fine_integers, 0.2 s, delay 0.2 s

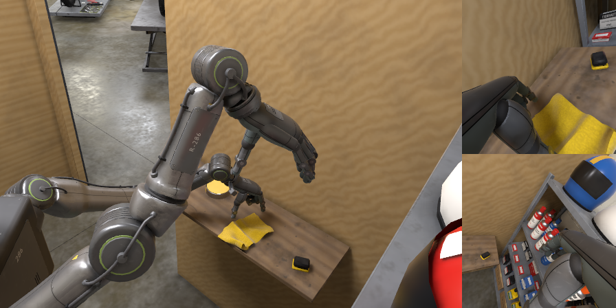R 710 15 630, 0 0 -100, 100 0 0, 114, tips 18 -13 147, 25 124 148, 5 125 149, -15 125 145, -33 123 122. L 772 431 84, 1 -8 -100, -97 -26 1, 73, tips 18 6 148, 18 -117 150, 7 -52 89, -12 -48 79, -26 -46 71. Camera 550 -547 1081, 11 80 -59, 99 -10 6
71017,1473,63016,22214,22214,-52,11420,1774,-1265,14698,2510,12407,14843,469,12464,14913,-1493,12508,14473,-3344,12295,12239,77167,43119,8388,24435,-18804,950,7294,1762,613,14808,1795,-11719,14973,721,-5203,8851,-1170,-4766,7855,-2563,-4646,7067

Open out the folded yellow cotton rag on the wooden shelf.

71009,1440,63017,22215,22211,-58,11420,1774,-1263,14699,2510,12406,14843,469,12463,14914,-1494,12507,14473,-3344,12294,12240,76681,42633,5118,24177,-18562,474,7288,1771,617,14812,1802,-11707,14979,719,-5206,8848,-1174,-4775,7904,-2459,-4666,6986
